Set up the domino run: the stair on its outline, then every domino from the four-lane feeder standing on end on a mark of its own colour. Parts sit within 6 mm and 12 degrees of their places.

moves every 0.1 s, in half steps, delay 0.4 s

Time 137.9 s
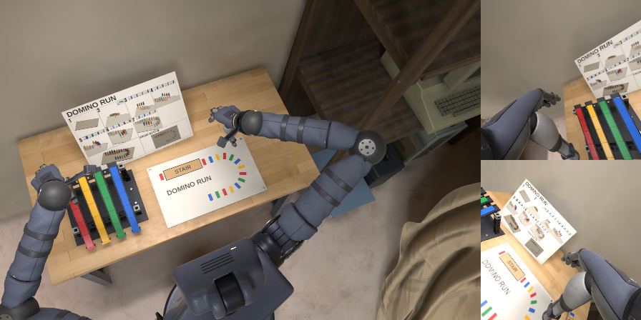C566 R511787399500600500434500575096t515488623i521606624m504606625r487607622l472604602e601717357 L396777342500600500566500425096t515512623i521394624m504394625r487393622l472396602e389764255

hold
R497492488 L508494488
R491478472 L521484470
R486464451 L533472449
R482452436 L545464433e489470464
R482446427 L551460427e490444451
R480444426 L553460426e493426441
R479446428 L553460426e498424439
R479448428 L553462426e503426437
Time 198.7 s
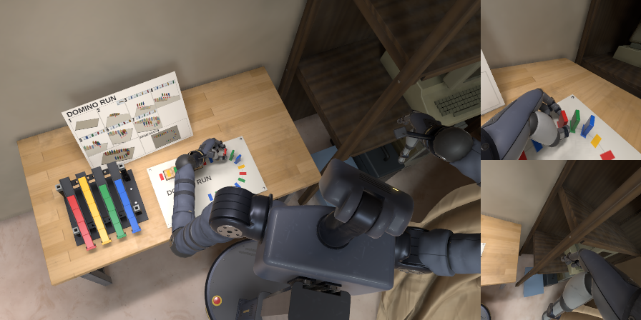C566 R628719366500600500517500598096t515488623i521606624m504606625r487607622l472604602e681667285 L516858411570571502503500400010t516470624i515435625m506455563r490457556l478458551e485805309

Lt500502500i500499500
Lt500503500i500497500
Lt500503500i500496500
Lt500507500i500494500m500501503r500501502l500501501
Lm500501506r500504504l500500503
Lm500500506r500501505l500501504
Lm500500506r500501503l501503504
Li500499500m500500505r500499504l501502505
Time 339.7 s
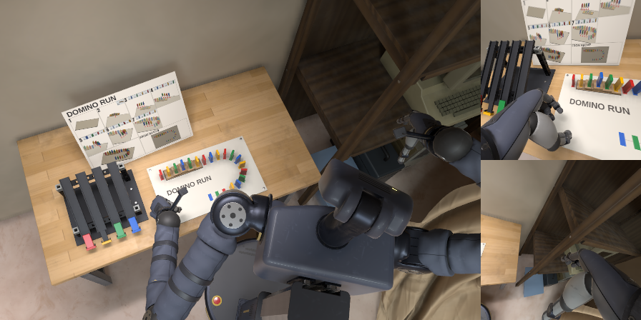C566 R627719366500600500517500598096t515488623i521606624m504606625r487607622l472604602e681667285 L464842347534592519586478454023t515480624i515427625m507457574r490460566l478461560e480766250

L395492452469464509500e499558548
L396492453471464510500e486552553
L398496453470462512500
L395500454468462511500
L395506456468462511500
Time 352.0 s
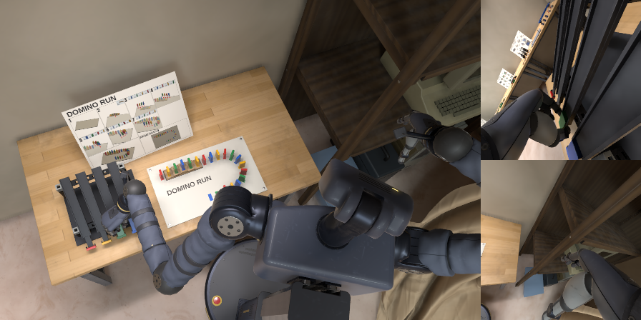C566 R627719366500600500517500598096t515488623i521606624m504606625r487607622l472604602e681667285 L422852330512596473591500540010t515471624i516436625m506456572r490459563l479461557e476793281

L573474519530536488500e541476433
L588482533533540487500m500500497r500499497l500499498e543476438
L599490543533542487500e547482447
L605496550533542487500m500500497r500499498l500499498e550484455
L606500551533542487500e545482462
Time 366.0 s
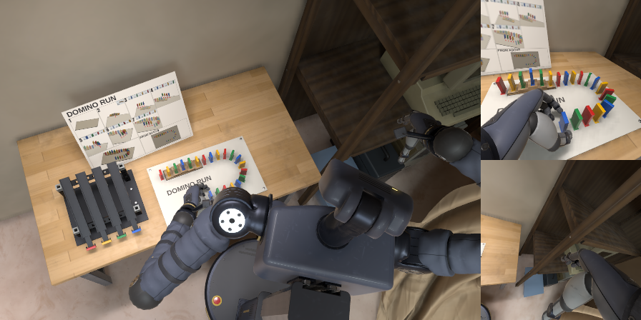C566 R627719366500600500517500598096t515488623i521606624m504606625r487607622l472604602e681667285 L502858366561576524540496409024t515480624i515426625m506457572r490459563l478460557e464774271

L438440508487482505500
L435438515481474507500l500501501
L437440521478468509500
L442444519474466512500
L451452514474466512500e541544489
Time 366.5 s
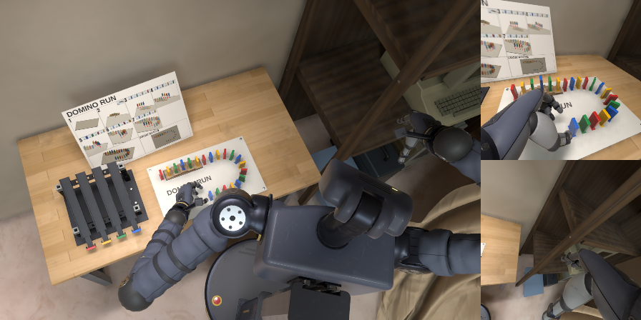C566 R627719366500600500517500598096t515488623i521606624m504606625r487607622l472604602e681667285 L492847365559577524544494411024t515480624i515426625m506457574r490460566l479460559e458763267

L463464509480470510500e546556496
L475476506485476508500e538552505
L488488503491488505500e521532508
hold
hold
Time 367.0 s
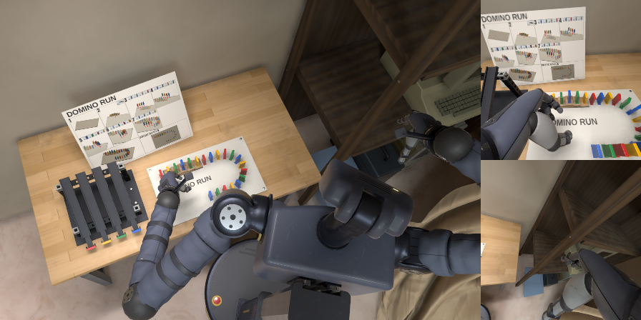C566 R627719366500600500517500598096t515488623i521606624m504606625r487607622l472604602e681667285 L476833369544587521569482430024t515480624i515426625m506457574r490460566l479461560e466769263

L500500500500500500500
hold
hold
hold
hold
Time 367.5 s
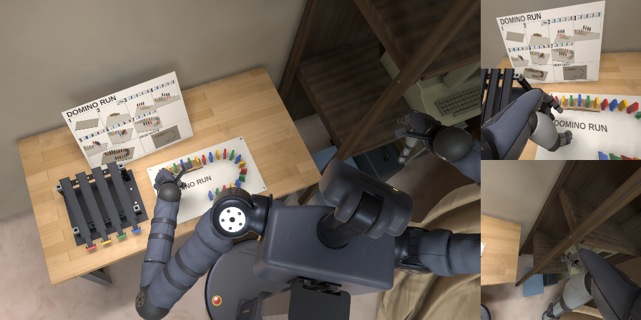C566 R627719366500600500517500598096t515488623i521606624m504606625r487607622l472604602e681667285 L474830370540589520575480437024t515480624i515426625m506457574r490460566l479461560e469773264

hold
hold
hold
hold
hold
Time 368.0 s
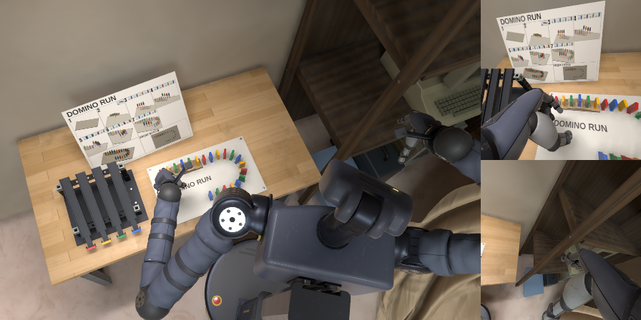C566 R627719366500600500517500598096t515488623i521606624m504606625r487607622l472604602e681667285 L474830370540589520575480437024t515480624i515426625m506457574r490460566l479461560e469773264

hold
hold
hold
hold
hold
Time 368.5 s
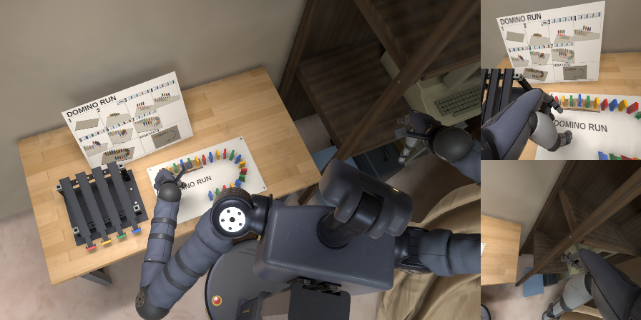C566 R627719366500600500517500598096t515488623i521606624m504606625r487607622l472604602e681667285 L474830370540589520575480437024t515480624i515426625m506457574r490460566l479461560e469773264

done
